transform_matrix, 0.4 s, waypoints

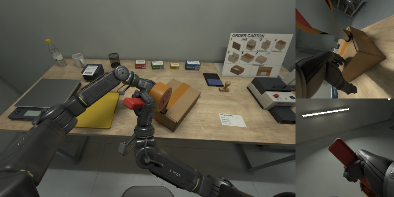R 393 46 1192, 78 54 30, 20 -68 71, 0, tips 9 45 90, 20 28 69, 3 28 68, -7 21 69, -17 34 84. L 578 -17 990, 40 -34 -85, 42 89 -16, 72, tips 13 3 104, 17 -82 105, 3 -81 105, -11 -82 103, -23 -83 89. Base. Head 0 49. Camera 129 1 1453, 66 0 -75, 0 -100 0
right matrix: -0.588 0.196 0.785 0.393 0.496 -0.679 0.541 0.046 0.639 0.707 0.302 1.192; gripper: 0.000; thumb: 0.009 0.045 0.090; index: 0.020 0.028 0.069; middle: 0.003 0.028 0.068; ring: -0.007 0.021 0.069; little: -0.017 0.034 0.084
left matrix: -0.816 0.421 0.396 0.578 0.293 0.892 -0.344 -0.017 -0.498 -0.165 -0.852 0.990; gripper: 0.072; thumb: 0.013 0.003 0.104; index: 0.017 -0.082 0.105; middle: 0.003 -0.081 0.105; ring: -0.011 -0.082 0.103; little: -0.023 -0.083 0.089
base: 0.000 0.000 0.000
head: 0.000 0.849

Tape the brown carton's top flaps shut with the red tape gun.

right matrix: -0.582 0.215 0.784 0.390 0.491 -0.675 0.550 0.051 0.648 0.705 0.288 1.190; thumb: 0.007 0.067 0.071; index: 0.020 0.026 0.063; middle: 0.005 0.023 0.067; ring: -0.007 0.020 0.067; little: -0.017 0.033 0.084
left matrix: -0.813 0.424 0.399 0.579 0.308 0.895 -0.324 -0.017 -0.494 -0.140 -0.858 0.982; gripper: 0.057; index: 0.023 -0.073 0.106; ring: -0.011 -0.081 0.102
head: -0.002 0.849
